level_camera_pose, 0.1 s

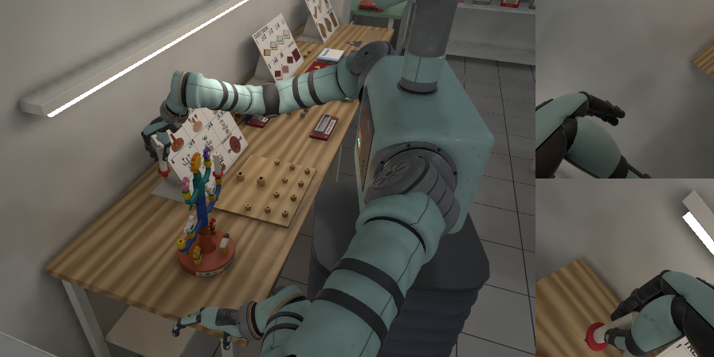R -262 570 854, 4 100 -4, -96 5 29, 9, tips 12 27 104, 17 47 106, 3 50 105. L -121 719 459, -42 91 5, 90 42 -10, 81, tips 13 10 103, 18 -89 104, 3 -90 105. Base. Camera 925, 0 60 80, 100 0 0
R434642464504600496404505529009t500500500i500500500m500500500 L470680365458591505590542490081t500500500i500500500m500500500 B500500500

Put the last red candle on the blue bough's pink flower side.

R433645450502600497404503527000t502514495i499490496m501495498
